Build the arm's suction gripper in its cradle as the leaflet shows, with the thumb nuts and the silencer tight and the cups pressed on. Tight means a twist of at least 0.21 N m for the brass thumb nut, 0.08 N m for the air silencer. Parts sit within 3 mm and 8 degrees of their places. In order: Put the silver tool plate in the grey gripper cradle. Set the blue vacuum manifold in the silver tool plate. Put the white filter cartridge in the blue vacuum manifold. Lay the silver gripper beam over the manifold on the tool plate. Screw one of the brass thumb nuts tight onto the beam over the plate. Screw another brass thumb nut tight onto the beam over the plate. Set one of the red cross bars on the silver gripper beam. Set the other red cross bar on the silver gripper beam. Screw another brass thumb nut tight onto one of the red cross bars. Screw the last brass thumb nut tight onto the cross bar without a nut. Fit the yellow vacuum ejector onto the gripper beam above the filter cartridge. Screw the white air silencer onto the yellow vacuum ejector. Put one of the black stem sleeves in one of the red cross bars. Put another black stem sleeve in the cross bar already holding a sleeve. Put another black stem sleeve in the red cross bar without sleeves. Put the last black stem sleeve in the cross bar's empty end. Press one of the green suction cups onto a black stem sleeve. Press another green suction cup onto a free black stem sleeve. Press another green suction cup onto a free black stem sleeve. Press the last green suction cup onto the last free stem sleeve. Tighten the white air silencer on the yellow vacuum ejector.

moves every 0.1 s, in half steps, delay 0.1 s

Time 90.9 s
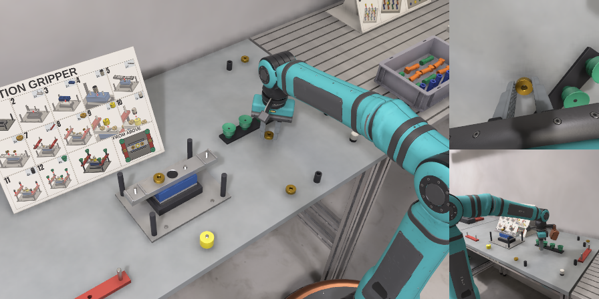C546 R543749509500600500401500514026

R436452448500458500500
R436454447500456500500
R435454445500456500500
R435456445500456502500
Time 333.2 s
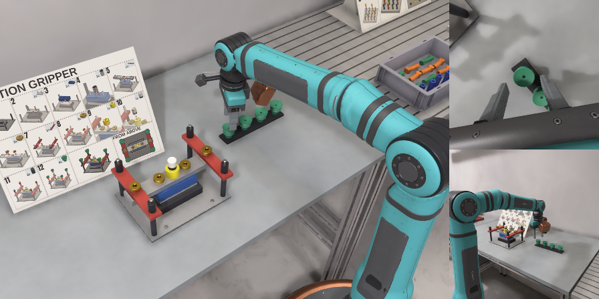C546 R517742515500600500479500598053

hold
hold
R500514498
R500532498
R500544498
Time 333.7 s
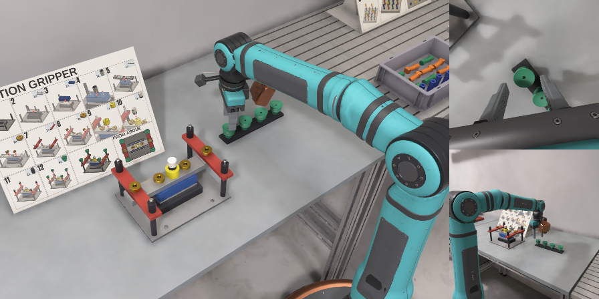C546 R517743515500600500479500598053

R502544498
R502532498
R502520498
R500510498
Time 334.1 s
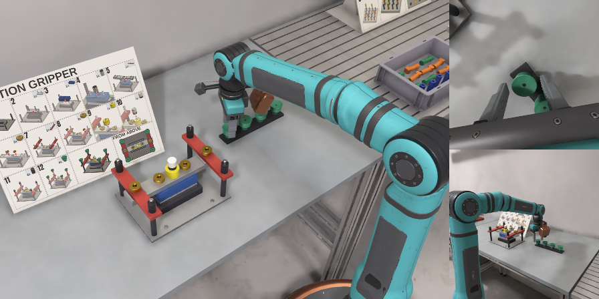C546 R517749515500600500479500598053

hold
hold
hold
R502498498500500500470
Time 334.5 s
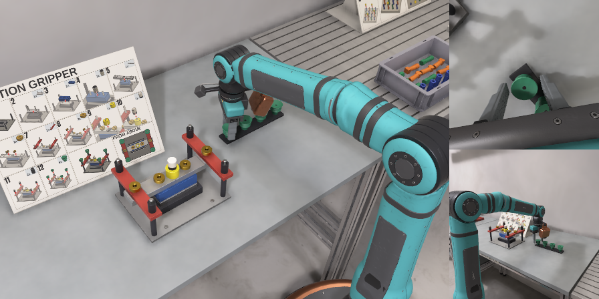C546 R517751514500600500479500598053

hold
hold
hold
hold
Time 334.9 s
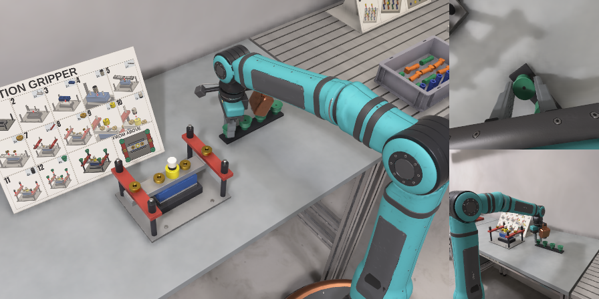C546 R517751515500600500479500598030

R500496498
hold
hold
hold
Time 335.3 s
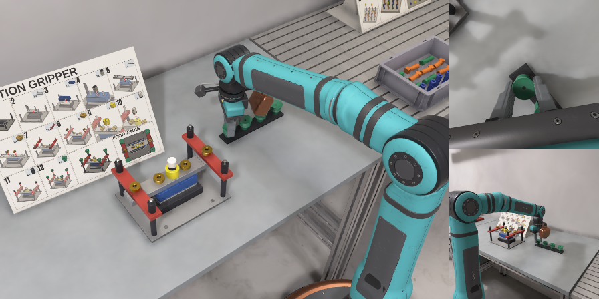C546 R517751515500600500479500598033

hold
R500474498
R500446498
R492410490
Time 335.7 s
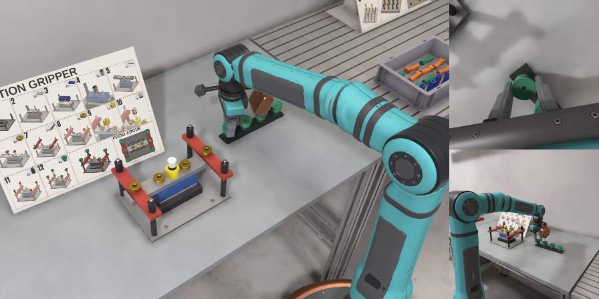C546 R517749515500600500479500598036

R478390477
R458386458500502500500
R441392442
R430398432500502500500
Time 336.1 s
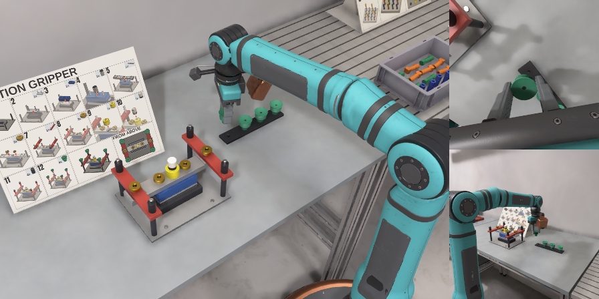C546 R512732511500600500480500598038

R425404427
R420414423500502502500
R418430422
R426460430498502502500
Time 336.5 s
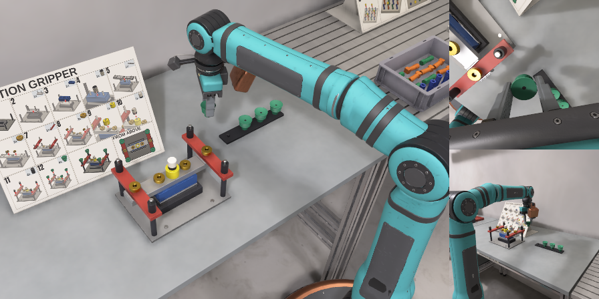C546 R498715497500600501481499598038

R441488446498502500500
R466504465
R485504483
R497500493
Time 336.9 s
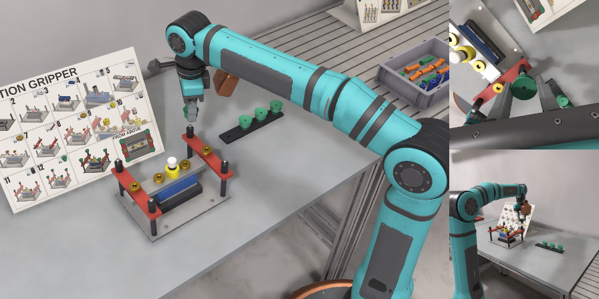C546 R490714490501600500482500598038

hold
hold
R502508498500500502500
R502516498
R502522500
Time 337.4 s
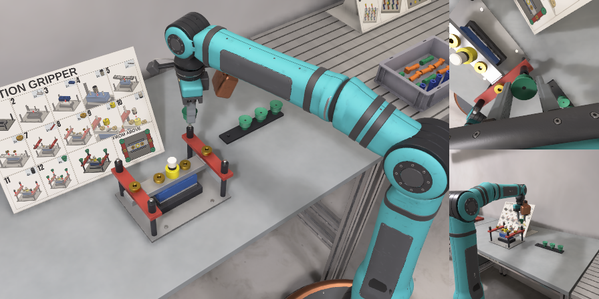C546 R490716490500600500482500598038

R500520500
R500518500
R502516498
R502516498
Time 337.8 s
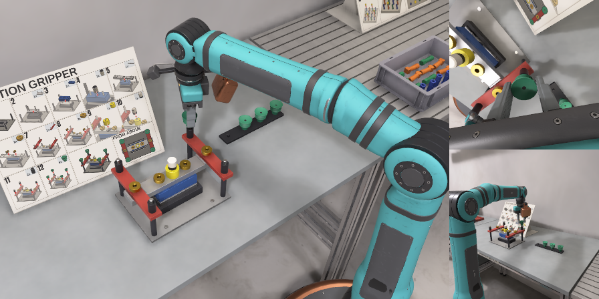C546 R490718490500600500482500598038

R500520498
R502516498
R502518498
R502520498
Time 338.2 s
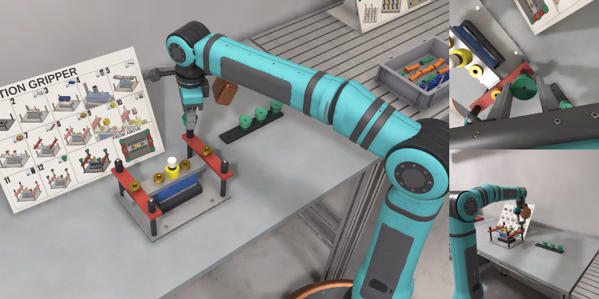C546 R490720490499600500482499598038

R500516498
R500506498
R500494498
R500492498
hold
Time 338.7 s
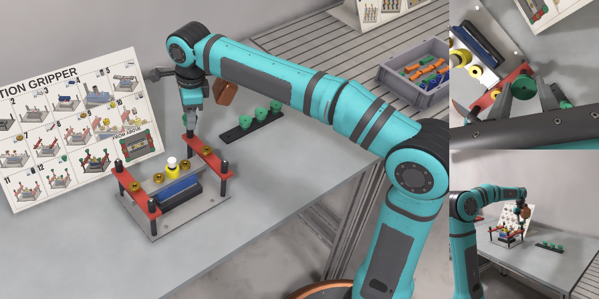C546 R490720490500600500482500598038

hold
hold
R502492498498500500512
hold
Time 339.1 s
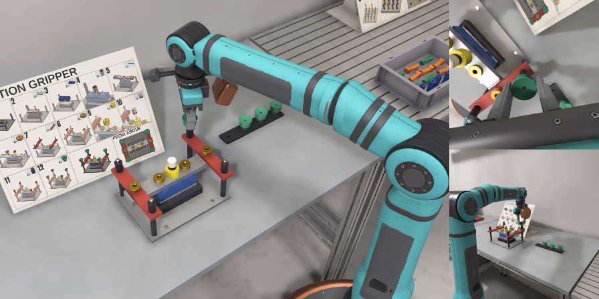C546 R490720490500600501482499598038

hold
hold
hold
hold
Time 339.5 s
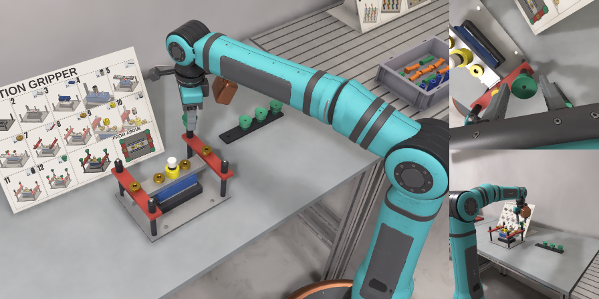C546 R490720490500600500482500598050

hold
hold
R504498499
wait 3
R504474501
R509452506
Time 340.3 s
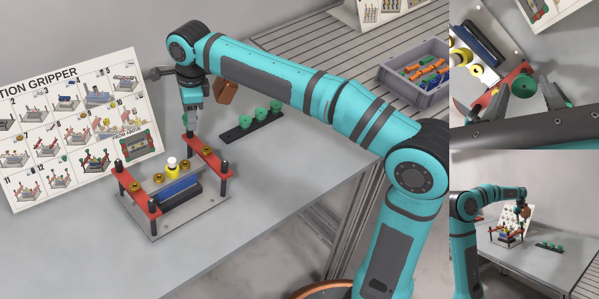C546 R490720490500600500482500598050

R535448529
R563464553
R584502571500502500500
R590534574
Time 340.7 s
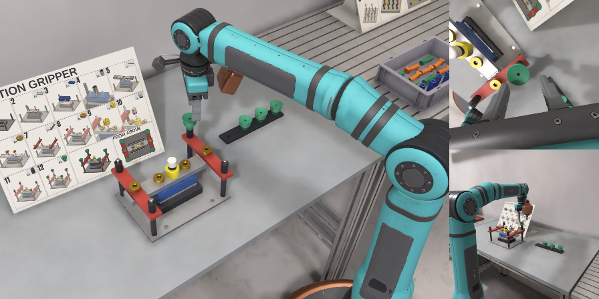C546 R496713495500600500482500598050

R588562573
R587574571502500500503
R585580570
R583582570
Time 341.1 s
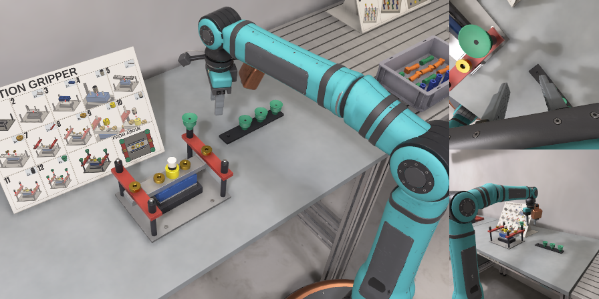C546 R510722508499600499482500598053

R583584570500502498500
R581582568
R569570557
R553552544
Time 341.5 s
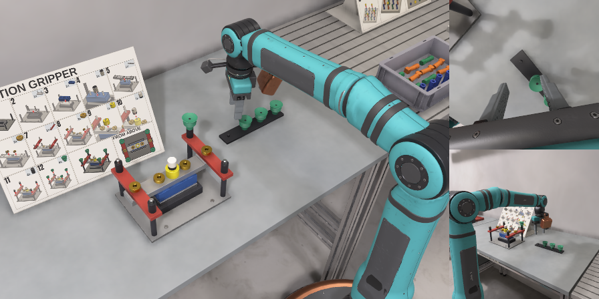C546 R522735518499600499483501598053

R532530524
hold
hold
hold
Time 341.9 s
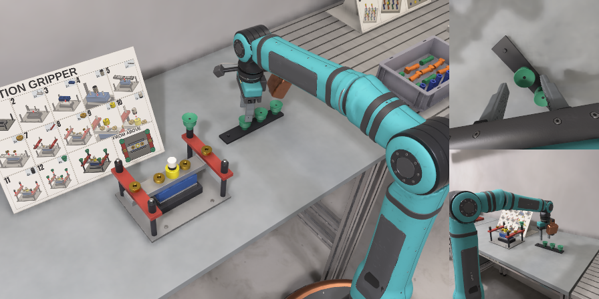C546 R529742524499600499483501599053

hold
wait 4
R498514500
R498532500502498500500
R498544498
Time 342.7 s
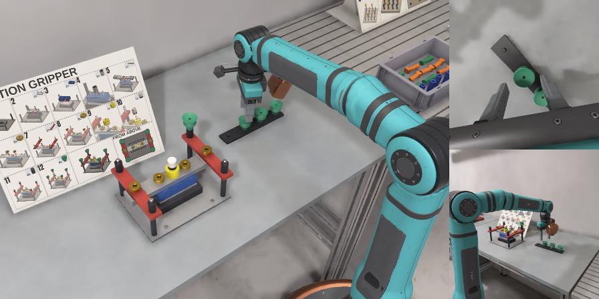C546 R529743524500600500483500599053

R500544498
R500532498
R500520498
R500510498
